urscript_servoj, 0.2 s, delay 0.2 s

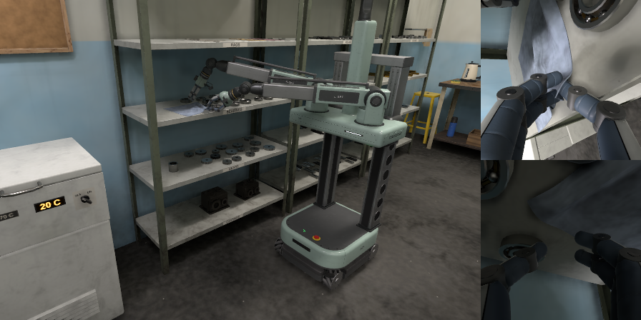R joints 49 100 229 1 -69 -93, 554 -745 1025, 35 -37 -86, 72 69 -1, 31, tips 0 -24 145, 12 24 146, -12 23 146. L joints -53 91 246 7 -33 0, 564 -537 1002, 46 -72 -52, -40 36 -84, 0, tips 0 5 147, 12 -6 148, -12 -6 148. Torso joints 610. Camera 1621 976 1442, -60 -70 -38, -77 64 2
servoj([0.8563, 1.7507, 0.229, 0.0200, -1.2108, -1.6249]) # right
rq_move(193) # right
set_thumb([0.000, -0.024, 0.145]) # right
set_index([0.012, 0.024, 0.146]) # right
set_middle([-0.012, 0.023, 0.146]) # right
servoj([-0.9241, 1.5869, 0.246, 0.1182, -0.5711, 0.0061]) # left
rq_move(255) # left
set_thumb([0.000, 0.005, 0.147]) # left
set_index([0.012, -0.006, 0.148]) # left
set_middle([-0.012, -0.006, 0.148]) # left
set_torso([0.610])

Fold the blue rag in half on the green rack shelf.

servoj([0.7970, 1.7942, 0.232, 0.0144, -1.2413, -1.7969]) # right
set_index([0.012, 0.023, 0.146]) # right
servoj([-0.8803, 1.5606, 0.239, 0.4583, -0.5122, -0.2437]) # left
rq_move(254) # left
set_thumb([0.000, -0.010, 0.139]) # left
set_index([0.012, 0.007, 0.142]) # left
set_middle([-0.012, 0.007, 0.142]) # left
